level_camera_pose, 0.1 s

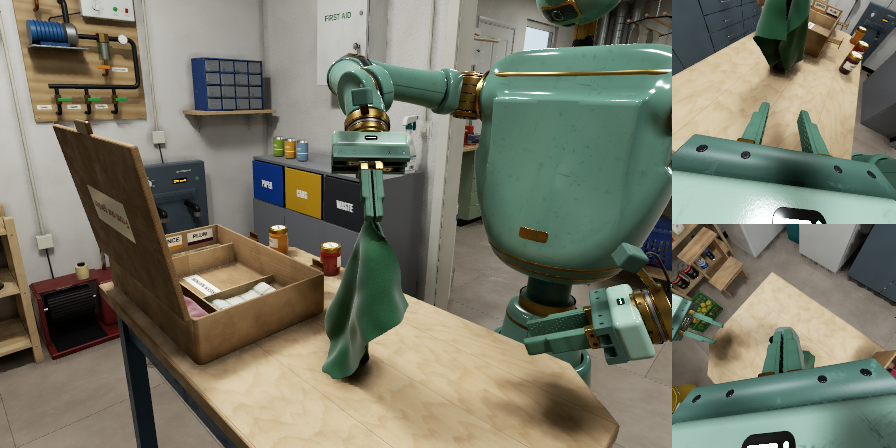R 54 161 577, 4 76 -65, -100 -1 -8, 2. L 272 310 503, -79 47 40, 45 0 89, 40. Base. Camera 438, 0 30 95, 100 -1 0
R514540394504576435400499492002 L568577376421547540545500589040 B500500500

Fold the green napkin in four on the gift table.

R516535397507577437401499488000
